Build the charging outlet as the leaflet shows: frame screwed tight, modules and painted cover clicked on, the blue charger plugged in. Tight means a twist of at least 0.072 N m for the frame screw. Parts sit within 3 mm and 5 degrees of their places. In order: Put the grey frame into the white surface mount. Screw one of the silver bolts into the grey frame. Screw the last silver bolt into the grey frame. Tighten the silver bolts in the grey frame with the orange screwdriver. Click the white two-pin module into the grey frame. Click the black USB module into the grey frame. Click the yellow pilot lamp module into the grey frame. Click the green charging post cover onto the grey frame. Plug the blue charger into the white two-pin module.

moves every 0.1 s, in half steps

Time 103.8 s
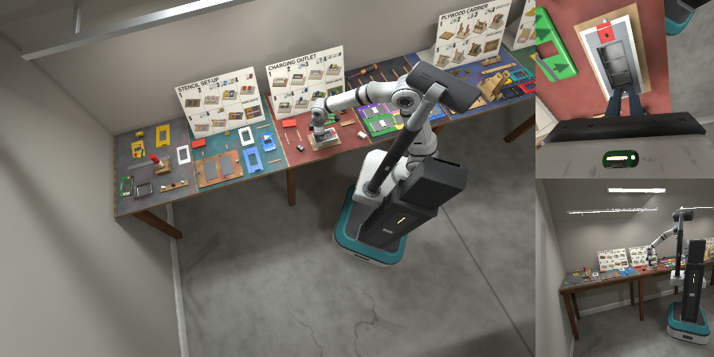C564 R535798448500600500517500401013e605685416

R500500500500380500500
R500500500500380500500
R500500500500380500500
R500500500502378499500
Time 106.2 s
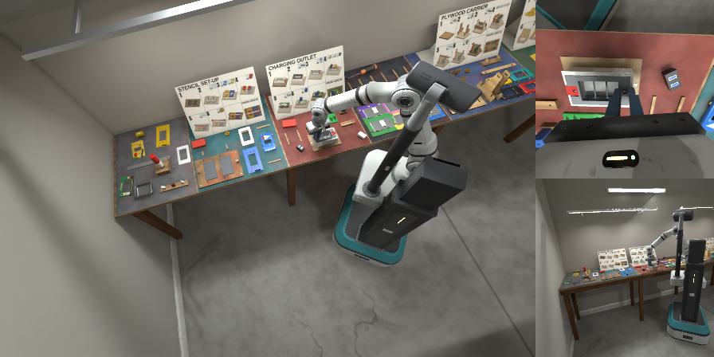C564 R535799448500600500411500454013e605685416

R500500500500386500500
R500498500500426500500
R500500500500470500500
R500500500
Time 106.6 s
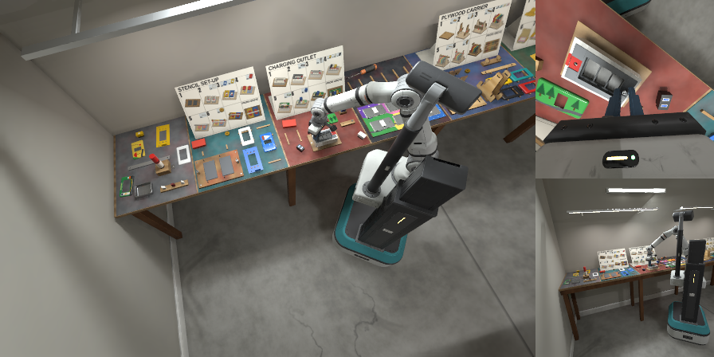C564 R535799448500600500439500421013e605685416

hold
hold
R500500500500500500487
hold
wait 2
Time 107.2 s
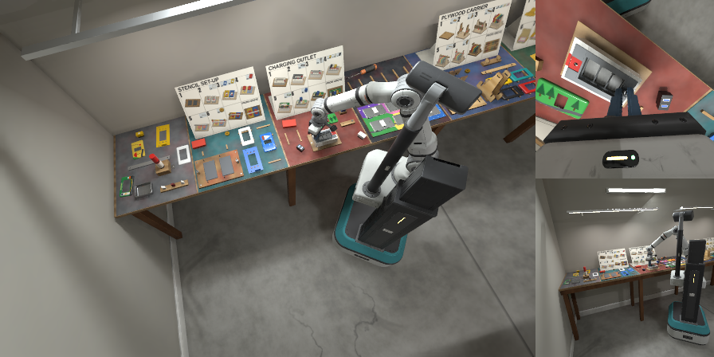C564 R535799448500600500439500421008e605685416

hold
hold
R500498500500524500500
R500498500500570500500
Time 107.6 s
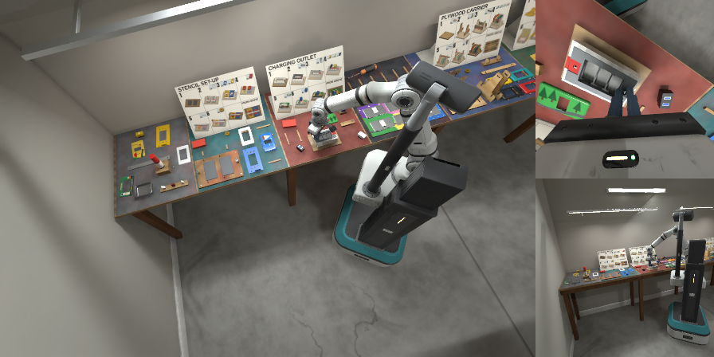C564 R535799448500600500431500428007e605685416

R500498500501606502500
R500498500501618502500
R500498500500620500500
R500498500500620500500
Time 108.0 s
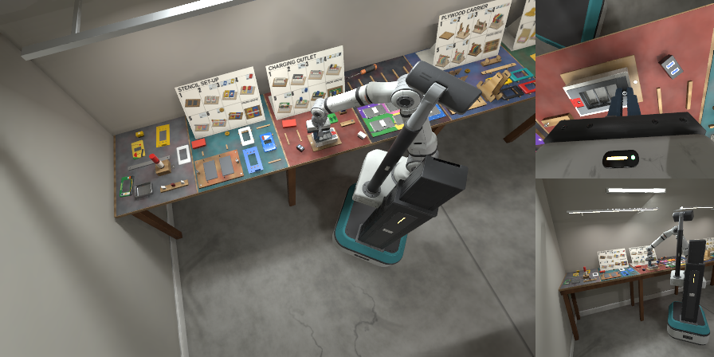C564 R535799448500600500400500501007e605685416

R500498500500622500500
R500498500501620502500
R500498500498620501500
R500498500498620501500
